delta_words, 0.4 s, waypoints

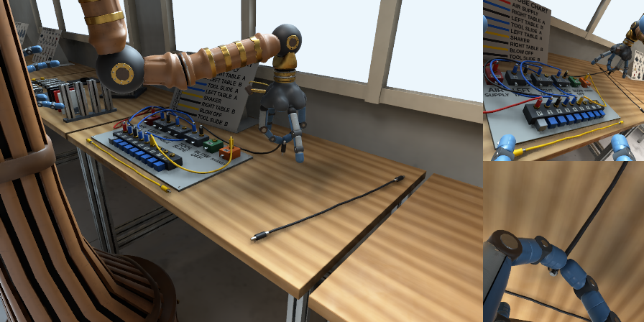R 118 391 927, 1 100 0, 96 -1 28, 0, tips 0 -9 165, 121 0 174, 0 9 166, -121 0 175. L -663 261 1172, 98 -2 19, 5 -95 -32, 195, tips 0 110 179, 110 0 179, 0 -109 179, -109 0 179. Camera 505, 0 44 90, 100 0 0

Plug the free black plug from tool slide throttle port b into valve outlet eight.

R left 88 up 5 near 23 tipaway 1 cw 26 tipleft 1t500506495i500500500m500491493r500500500 L right 0t500501500i500500500m500500500r499500500
